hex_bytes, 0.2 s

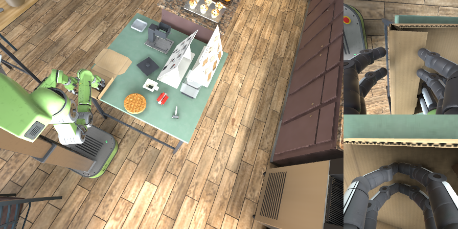R -434 1290 752, 13 95 29, -41 32 -86, 0, tips 18 -7 146, 18 2 144, -18 2 143, -18 -7 146. L -577 1245 693, 12 96 25, 41 -28 87, 47, tips 18 33 147, 18 -30 146, -18 -30 146, -18 35 146. Base. Camera 2064, 10 92 37, 99 -11 0

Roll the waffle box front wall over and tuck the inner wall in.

800800800800800800FEF80080080080080080080080080080080080080880B7D78008008008A6800800800800800800800800800800800800800800800
